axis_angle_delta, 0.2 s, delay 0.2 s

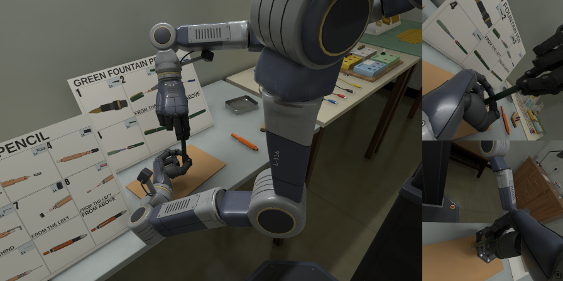R 408 168 174, -1 -4 -100, -84 54 -2, 3, tips 15 37 125, 24 56 126, 6 54 125, -10 43 56, -22 41 51. L 408 159 98, 4 -100 6, -99 -3 11, 0, tips 17 -35 106, 19 -56 108, 6 -45 63, -10 -43 57, -20 -38 54. Base. Camera -101 520 611, 60 -53 -60, -66 -75 0

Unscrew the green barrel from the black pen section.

right position: 0.0 0.0 -0.1; rotation: -0.02 -0.05 -1.00 19.5; gripper: 1.0; thumb: 0.0 -0.4 0.0; index: 0.0 0.4 0.0; middle: 0.0 0.4 0.0; ring: 0.0 0.0 0.0; little: 0.1 -0.1 0.0
left position: 0.0 0.0 0.0; rotation: 0.33 0.79 -0.51 0.1; gripper: 0.0; thumb: 0.3 -1.9 -1.0; index: 0.3 1.7 -1.3; middle: 0.0 0.0 0.1; ring: 0.0 0.1 0.0; little: 0.1 0.0 0.0
base: 0.0 0.0 0.0
